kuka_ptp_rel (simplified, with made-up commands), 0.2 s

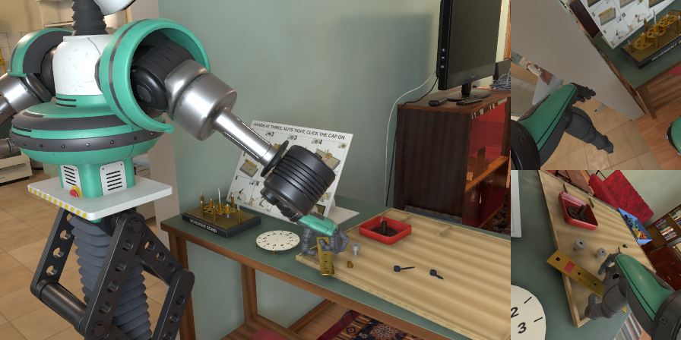R joints 28 50 -67 104 7 -86 110, 403 -283 833, 2 -7 -100, 64 -77 7, 27, tips 16 17 107, 16 76 107, 6 43 74, -10 40 66, -21 39 60. L joints -57 20 37 138 45 -53 -8, 229 381 941, 0 1 -100, -100 0 0, 96, tips 15 12 123, 21 -106 124, 4 -106 125, -13 -107 122, -28 -104 102. Torso joints 397. Base. Camera -470 -890 1390, 69 66 -29, 68 -73 -5

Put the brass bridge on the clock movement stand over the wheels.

R: PTP_REL {A1 -0.33, A2 -0.60, A3 -0.20, A4 -1.24, A5 -0.53, A6 0.81, A7 0.26}
